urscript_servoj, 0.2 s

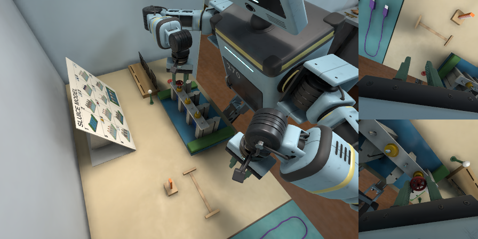R joints 110 44 -79 139 -87 98 -145, 322 -158 168, 0 -1 -100, 86 -51 0, 36. L joints 119 73 -76 129 102 -103 -108, 366 327 233, -1 0 -100, 26 -97 0, 36. Torso joints 420. Base. Camera 628 442 757, -28 -54 -79, -90 44 1
servoj([1.9150, 0.7695, -1.3782, 2.4288, -1.5193, 1.7121, -2.5262]) # right
rq_move(171) # right
servoj([2.0700, 1.2822, -1.3245, 2.2582, 1.7863, -1.7939, -1.8794]) # left
rq_move(172) # left
set_torso([0.420])
set_base([0.000, 0.000, 0.0000])

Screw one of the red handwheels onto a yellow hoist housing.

servoj([1.9059, 0.7703, -1.3844, 2.4302, -1.5336, 1.7085, -2.5268]) # right
rq_move(255) # right
